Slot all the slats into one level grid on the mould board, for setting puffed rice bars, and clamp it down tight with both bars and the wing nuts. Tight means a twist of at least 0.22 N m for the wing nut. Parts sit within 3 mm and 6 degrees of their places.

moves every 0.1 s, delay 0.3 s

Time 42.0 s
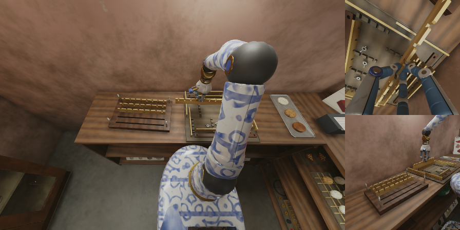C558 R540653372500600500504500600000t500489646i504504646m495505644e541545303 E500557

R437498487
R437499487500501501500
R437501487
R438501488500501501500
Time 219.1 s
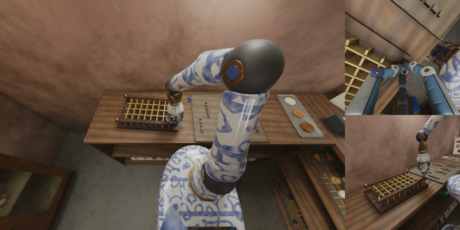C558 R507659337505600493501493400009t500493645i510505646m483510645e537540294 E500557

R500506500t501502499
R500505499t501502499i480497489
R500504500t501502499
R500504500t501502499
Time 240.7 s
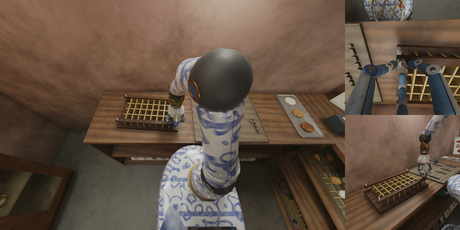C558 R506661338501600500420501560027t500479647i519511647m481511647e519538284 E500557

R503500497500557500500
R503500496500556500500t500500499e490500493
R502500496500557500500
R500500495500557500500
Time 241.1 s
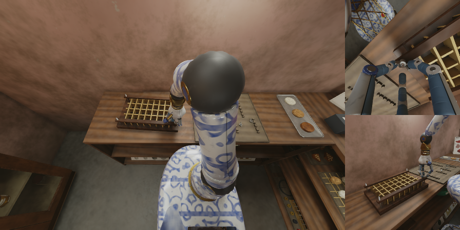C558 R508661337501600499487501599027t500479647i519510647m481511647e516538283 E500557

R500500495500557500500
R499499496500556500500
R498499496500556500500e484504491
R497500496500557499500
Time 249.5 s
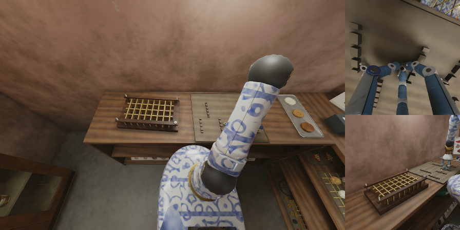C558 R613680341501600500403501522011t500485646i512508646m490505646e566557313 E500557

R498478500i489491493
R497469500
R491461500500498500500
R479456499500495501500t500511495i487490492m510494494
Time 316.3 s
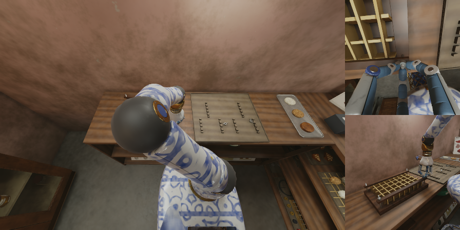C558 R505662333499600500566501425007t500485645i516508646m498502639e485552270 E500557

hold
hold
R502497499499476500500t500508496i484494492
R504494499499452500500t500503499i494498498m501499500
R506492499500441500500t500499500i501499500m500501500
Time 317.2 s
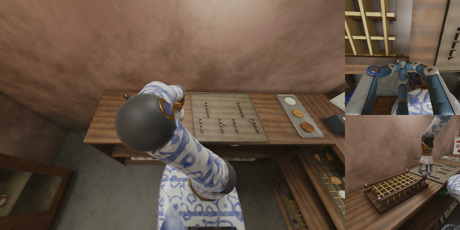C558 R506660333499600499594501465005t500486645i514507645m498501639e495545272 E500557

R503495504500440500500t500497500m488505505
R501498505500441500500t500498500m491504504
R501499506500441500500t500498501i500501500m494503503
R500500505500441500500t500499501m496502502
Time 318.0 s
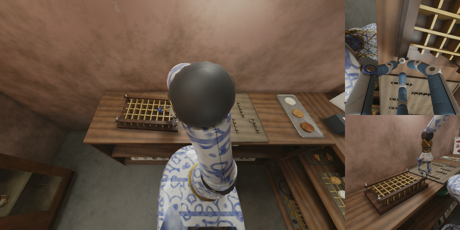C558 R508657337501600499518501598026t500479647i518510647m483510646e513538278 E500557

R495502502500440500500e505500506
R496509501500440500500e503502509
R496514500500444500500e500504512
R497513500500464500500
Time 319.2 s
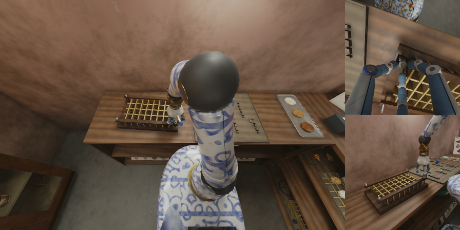C558 R505662339501600501404501527026t500479647i518510647m482510646e515539285 E500557

R504500498500545500500t500506497i492495496m508496496e491502495
R504500498500545500500t500506497i490495495m508495496e490502494
R504501498501544500500t500508497i486494494m508495496e490502495
R503501497500544500500i483495493m506497497e490502495
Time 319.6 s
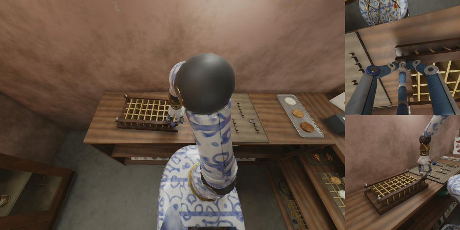C558 R507662338501600500438501579019t500483647i517509647m486508646e512540283 E500557

R502501496500545500500t500508497i481496492m504498498
R502500497500543499500i479496491m504498498
R501500498500533499500t500508496m503498498
R500500499500523499500t500508496i478496490m503498498
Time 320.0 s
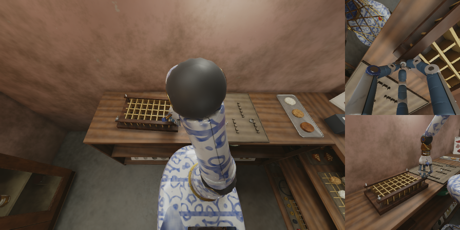C557 R508662337500600499499501600012t500485646i519507647m495503641e509540281 E500557

R500500500500517500500
R500500500500515500500t500507497i478497491
R500500500500515500500i479498491m500500501
R500500500500515499500t501506497m499501501
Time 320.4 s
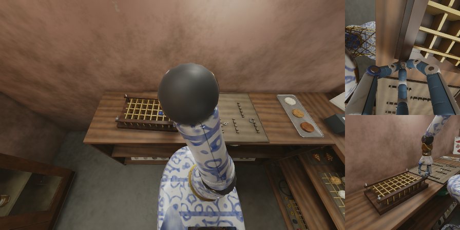C558 R508662336500600499540500592008t500486645i519507647m498501640e506541279 E500557

R500500500500516499500t501505498i479499492
R500500500500516499500t501504498i481499493m499501501e491503497
R501500500500516500500t501503498i482499493m498501501
R500500500500515500500i483499493m498502501
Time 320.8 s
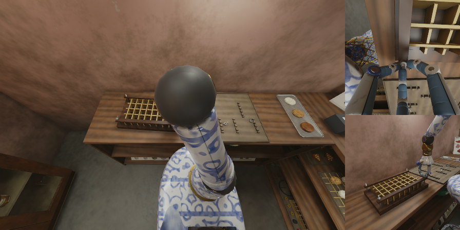C558 R508662335500600499559500581008t500487646i519508647m498501640e505541278 E500557

R500500500500515500500t501502499i484499494m497502502
R500500499500518500500t501503499i481499493m499500501
R499500499500528500500t501505498i478499491m502498499
R499500498499539499500t501505498m503498498e480509493
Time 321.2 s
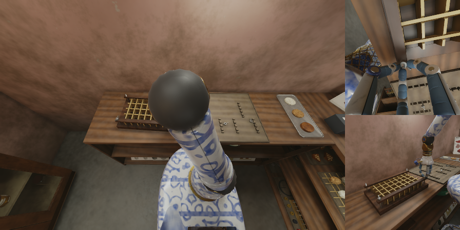C558 R508662335500600499575500567010t500486645i519508647m496503641e503542277 E500557

R500500501500495500500t501503499i476500491m502499499
Rt500504497i477496491
hold
hold
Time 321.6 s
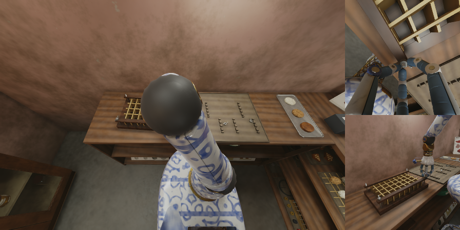C557 R508662334500600499593500536011t500490644i525505648m497502641e500543276 E500557

Ri482495493
R501500501500499500500t500503499i486496495
R501500503500480499500t500502499i494499498
R502500506499458499500t500500499i500501500m499500500
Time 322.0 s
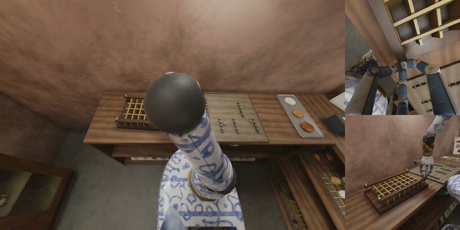C558 R508662334499600500584501554009t500489644i520507647m497502641e502542276 E500557

R502497508499447499500t500500499i502500499m499501500
R500494508500445500500t500500499i503500500m498502500
R498486506500450500500t500499499i504501500m497502500
R498479505500456500500t500495500i505503500m493504501
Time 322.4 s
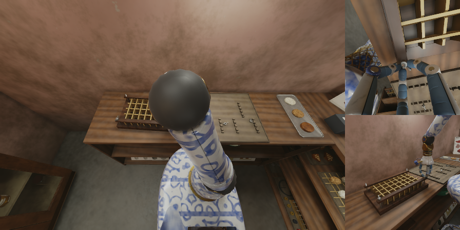C557 R509662336500600499557501582010t500486645i519509647m497502641e506541279 E500557

R499478502500473500500t500492502i502503500m488508504
R502481501500489500500t500492503i499502500m488507505
R514488501501493500500i497502500m490505504
R529495502502489500500t500497501m495503502
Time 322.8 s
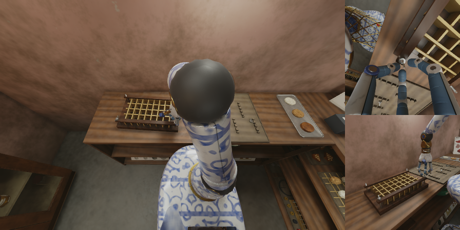C558 R508656338501600500493500600019t500483644i524510647m492505641e515537277 E500557

R545499503504484499500
R554500504505481499500t500499500m498501501
R559500504505479498500
R563500505505478497500
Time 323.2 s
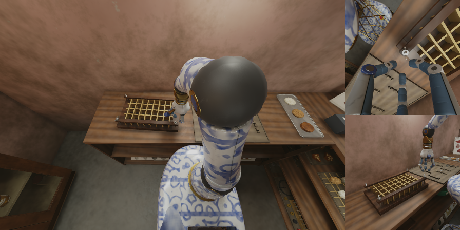C558 R516652338501600502478498598031t500477646i522512647m481511646e523535275 E500557

R564500504506477497500
R564500504506477497500
R565500505506477496500e508502511
R565501506506477495500
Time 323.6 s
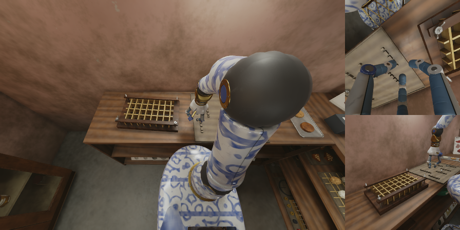C558 R541652340501600510449492586032t500476646i521512647m479512647e533533275 E500557

R565501506506478494500
R566500505506478494500
R565500505506478494500
R564500505506478493500
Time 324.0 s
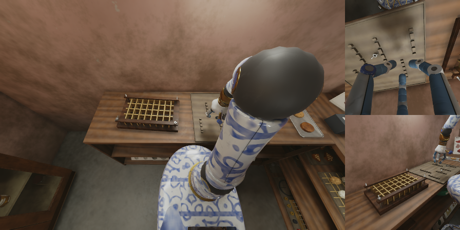C558 R568651342500598519423488563032t500476646i521512647m479512647e538535281 E500557

R564501506506478493500
R563501506506478493500e531514524
R554502505505481493500
R543503503504485494500
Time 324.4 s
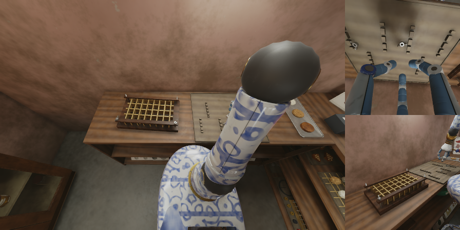C558 R595651344501596527406491534032t500476646i521512647m479512647e548538290 E500557

R537505502504487495500e535508496
R535508502504488495500e548506479
R533514501504488495500e555508470
R530519502504488495500e555513470
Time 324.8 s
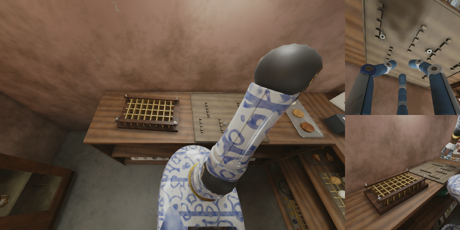C558 R616653345501595532400498508032t500476646i521512647m479512647e561544295 E500557

R526523503504491496500e549518476
R520528503e538520487
R511529502502499499500e528519495
R504524502e520514497
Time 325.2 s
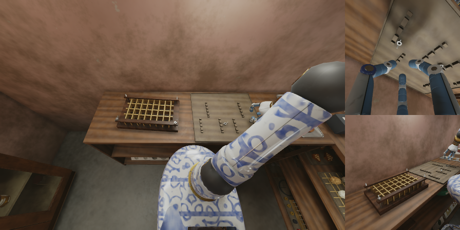C558 R629659346501593537401504490032t500476646i521512647m479512647e583549284 E500557

R501515500e513509497
R500507500e506504498
Re501501499
hold
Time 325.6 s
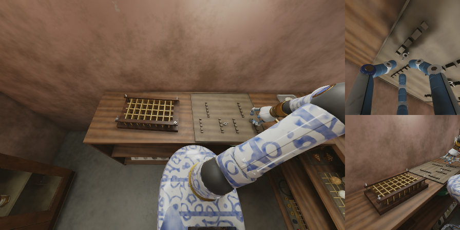C558 R633670346501592538401506488032t500476646i521512647m479512647e592555283 E500557

hold
R500509500500499500500
R499517500499498500500e513511498
R500519500e515513496
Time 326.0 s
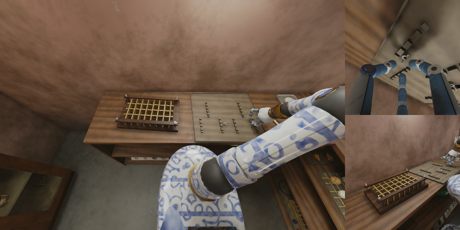C558 R633671347501592539401506488032t500476646i521512647m479512647e592555282 E500557

R500515500e513511496
R500509500
hold
Rt500498501
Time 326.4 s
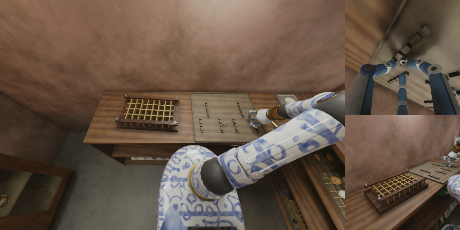C558 R633677346500593538401506487032t500476646i521512647m479512647e597560281 E500557

R498504500500500501500
hold
R499503500t500498502
R499498500t500498502
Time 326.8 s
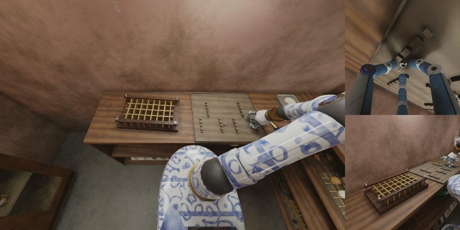C557 R634678347501592538401507487032t500477646i521512647m479512647e598560281 E500557

R499493501
R500488501e497495495
R501486500t500501500e497495493
R501490500t500501499e498496495
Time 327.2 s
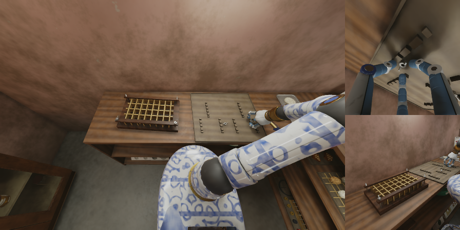C558 R633677346501592538401507487033t500475647i521512647m479512647e597559281 E500557

hold
hold
hold
R497500500496500500500
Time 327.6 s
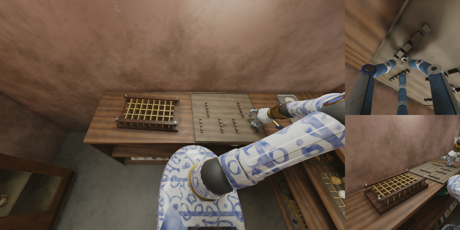C558 R633673347501592538401506487033t500475647i521512647m479512647e596557279 E500557

R495500501492501501500
R493500502487502501500e488499523
R492499502484503500500
R491499502482503500500
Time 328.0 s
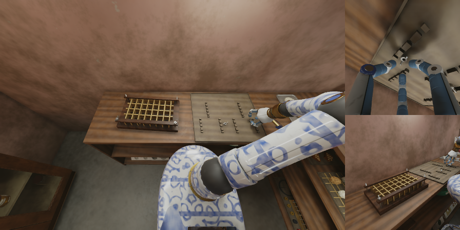C558 R632673347500594533401505487033t500476647i521512647m479512647e594557282 E500557

R491499502482503500500
R493499502485503500500
R495499501490502499500
R498500501495501499500
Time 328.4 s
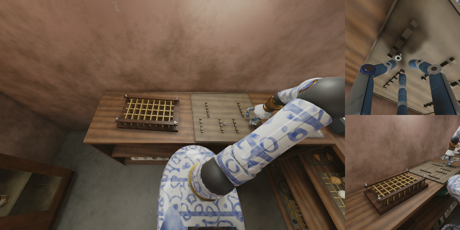C558 R629673347500599510400501490033t500476647i521512647m479512647e588558294 E500557

R500501500498500500500
hold
hold
hold
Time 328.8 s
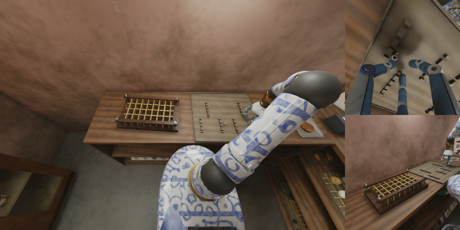C558 R628673347501600501400501492033t500476647i521512647m479512647e586559299 E500557

R500501500
R500503499
R500505498
R501505498
R501505499
R500506499
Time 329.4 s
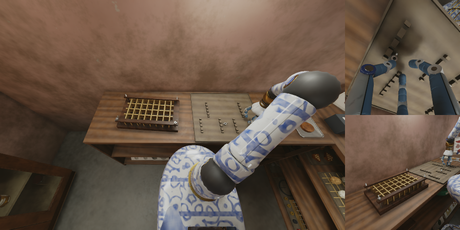C558 R628674346500600501400500492033t500476647i521512647m479512647e587560299 E500557

R500506499
R500505500
R500504500
R500504500
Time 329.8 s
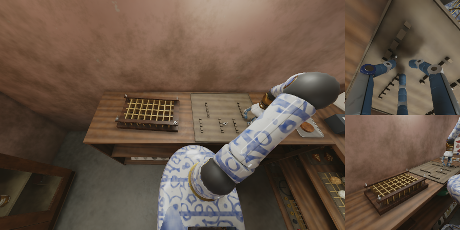C558 R628676346500600501400500492033t500476647i521512647m479512647e587561299 E500557

R500500500
hold
hold
hold
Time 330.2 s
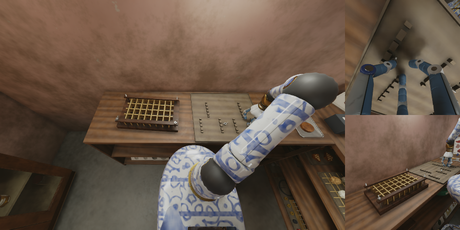C558 R628677346500600501400500492033t500476647i521512647m479512647e588561300 E500557

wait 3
R499501500
hold
R498502500
R496501500
R494501499
R494501499
R494501499t500501500
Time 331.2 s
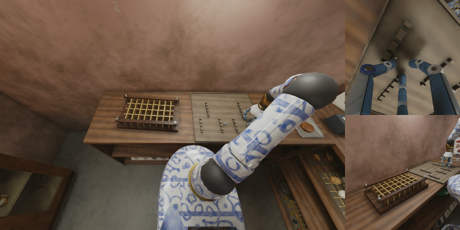C558 R628677346501600501400501492033t500475647i521512647m479512647e587561300 E500557

R494502500
R494502500t500502500
R495501499
R494501499
